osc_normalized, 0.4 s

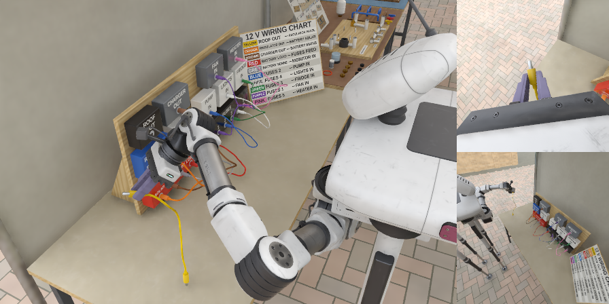R 675 220 377, 51 52 -69, 72 -70 0, 16. Base. Camera 116 751 1051, 39 -69 -61, -88 -46 -4

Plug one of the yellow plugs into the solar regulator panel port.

[0.002, -0.006, -0.013, -0.007, 0.001, -0.007, 0.99, 0.000, 0.000, 0.000]
